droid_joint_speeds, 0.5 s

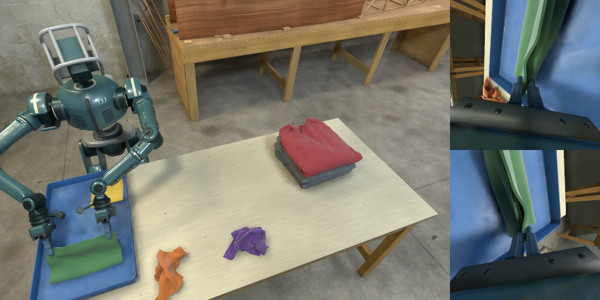R joints 85 45 -104 89 -130 47 -26, 631 -242 885, 64 3 -77, 77 -1 64, 7. L joints 84 6 -103 70 -132 60 -10, 632 -20 883, 65 -4 -76, -76 1 -65, 11. Torso joints 385. Base. Camera 1325 255 1938, -67 23 -70, 33 94 0

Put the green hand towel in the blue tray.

[-0.07, 0.01, -0.02, 0.02, -0.03, -0.01, 0.03, 0.96, -0.06, 0.00, -0.02, 0.01, 0.01, 0.00, 0.02, 0.95, 0.000, 0.000, 0.000, 0.000]
